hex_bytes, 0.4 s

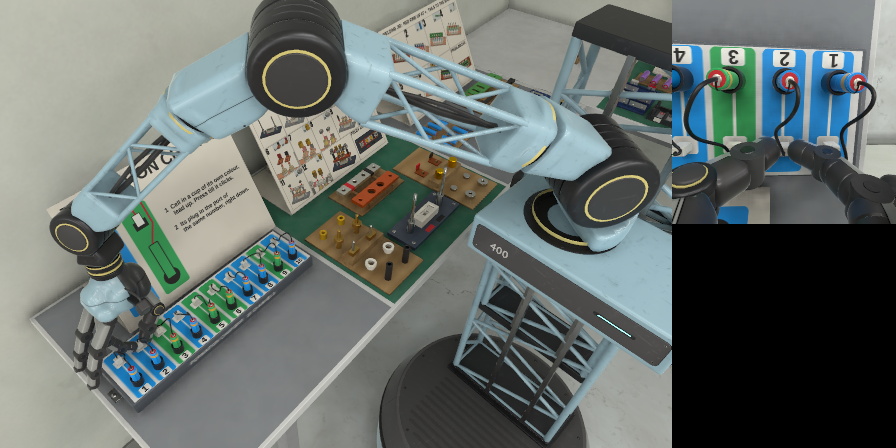R -380 853 544, 7 98 -16, -67 -7 -74, 5, tips 0 -16 175, 30 104 171, 0 13 177, -30 102 173. Base. Camera 915, 0 70 71, 100 -1 0

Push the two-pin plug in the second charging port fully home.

7FF7FB83F800800800FFF8008008008007A1836800800800800800800800800800
